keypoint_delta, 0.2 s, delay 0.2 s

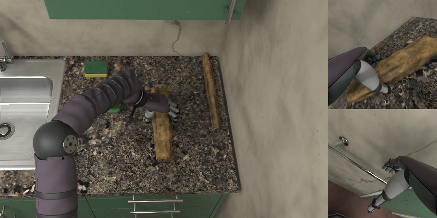R 217 834 1, 0 100 0, 100 0 4, 114, tips 15 -24 137, 21 109 141, 4 109 141, -13 110 136, -28 111 118. L 35 1076 646, 15 99 1, -99 15 -7, 66, tips 15 -4 140, 21 -85 141, 4 -85 141, -13 -86 136, -27 -84 121. Camera 1102, 4 84 55, 100 -4 0

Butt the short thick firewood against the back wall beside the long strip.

R500500500500500500500500500 L501482501518498502481504499t502465495i499521497m500511498r500507499l500502500
